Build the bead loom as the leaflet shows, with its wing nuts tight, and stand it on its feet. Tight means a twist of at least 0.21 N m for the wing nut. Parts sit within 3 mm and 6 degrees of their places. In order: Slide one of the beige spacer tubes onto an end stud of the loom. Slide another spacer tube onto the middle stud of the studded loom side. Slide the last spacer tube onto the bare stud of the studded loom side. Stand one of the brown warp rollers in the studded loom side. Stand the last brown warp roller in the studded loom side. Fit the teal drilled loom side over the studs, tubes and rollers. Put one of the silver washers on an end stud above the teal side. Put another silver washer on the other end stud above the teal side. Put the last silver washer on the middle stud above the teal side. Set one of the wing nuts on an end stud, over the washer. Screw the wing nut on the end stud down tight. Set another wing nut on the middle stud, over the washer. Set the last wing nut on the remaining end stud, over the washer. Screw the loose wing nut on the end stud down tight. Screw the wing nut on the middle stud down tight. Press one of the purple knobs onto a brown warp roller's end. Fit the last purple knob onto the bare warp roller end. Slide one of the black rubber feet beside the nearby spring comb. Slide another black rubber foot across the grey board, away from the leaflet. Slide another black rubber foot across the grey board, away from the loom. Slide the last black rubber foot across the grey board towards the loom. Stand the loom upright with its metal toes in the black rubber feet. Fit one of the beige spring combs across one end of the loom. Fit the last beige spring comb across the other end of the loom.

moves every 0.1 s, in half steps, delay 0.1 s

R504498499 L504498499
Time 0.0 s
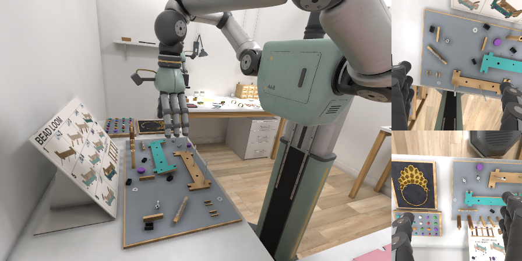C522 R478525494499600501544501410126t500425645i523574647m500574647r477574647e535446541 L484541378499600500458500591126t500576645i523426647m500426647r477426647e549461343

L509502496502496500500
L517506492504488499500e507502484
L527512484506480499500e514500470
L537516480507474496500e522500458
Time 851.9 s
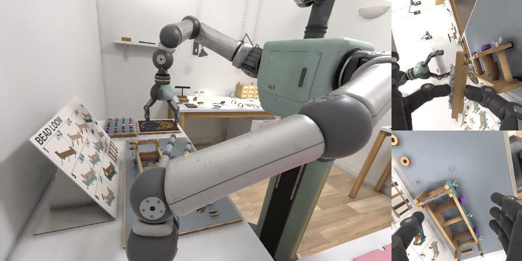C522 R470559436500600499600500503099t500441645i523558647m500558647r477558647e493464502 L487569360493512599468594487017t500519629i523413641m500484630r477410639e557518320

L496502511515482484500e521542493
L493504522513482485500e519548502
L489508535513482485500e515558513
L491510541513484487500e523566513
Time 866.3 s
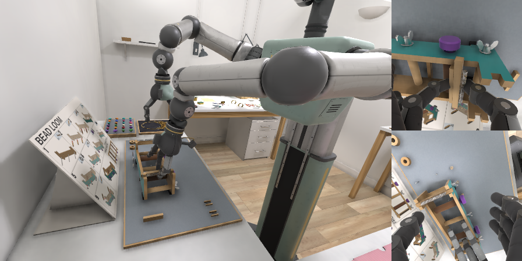C522 R470560436500600499600500503099t500441645i523558647m500558647r477558647e492464502 L477589386474596496535506406013t500517645i523409638m500486646r477409638e544500335

hold
L504498499
L504498499500498500500r500496497
Lt500499500m500501500r500498499
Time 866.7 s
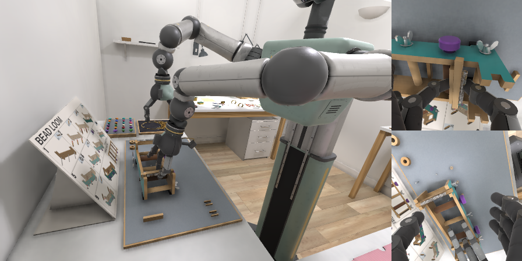C522 R470559436500600499600500503099t500441645i523558647m500558647r477558647e493464502 L477589386474596496535506407013t500517645i523409638m500486646r477409638e544500335

Lt500501500m500499500r500499500
hold
Lt500501500m500499500
Lt500501500m500499500
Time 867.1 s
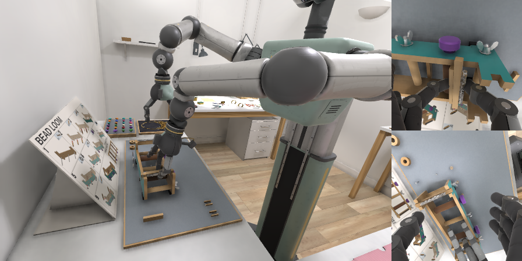C522 R470559436500600499600500503099t500441645i523558647m500558647r477558647e493464502 L477589386474596496536506407016t500518645i523409638m500485646r477409639e544500336

Lt500503500m500498500
Lt500506500i500497498m500494500r500497497
Lt500509500i500493495m500490500r500494495
Lt500511500i500491494m500488500r500495496
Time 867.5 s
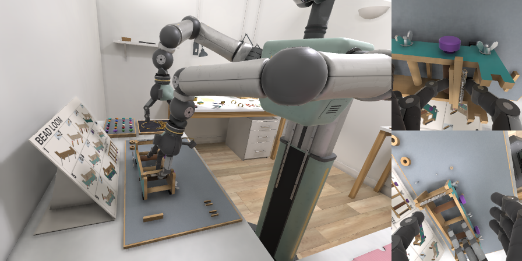C522 R470559436500600499600500503099t500441645i523558647m500558647r477558647e493464502 L478589386474596496536506407026t500523645i523406636m500480646r477410639e544500336

Lt500513500i500492494m500487500r500489491
Lt500513500m500487500r500489491
Lt500513500i500498498m500487500r500491493
Lt500513500m500488500r500494495
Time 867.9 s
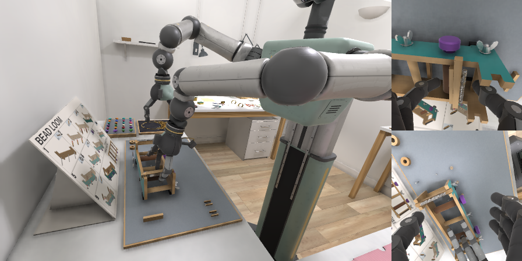C522 R470559436500600499600500503099t500441645i523558647m500558647r477558647e493464502 L478589386474596496536506407055t500537645i523399631m500464646r477403634e544500336

Lt500513500m500488500
Lt500513500i500497497m500488500r500497497
Lt500513500m500488500
Lt500513500m500488500r500497497
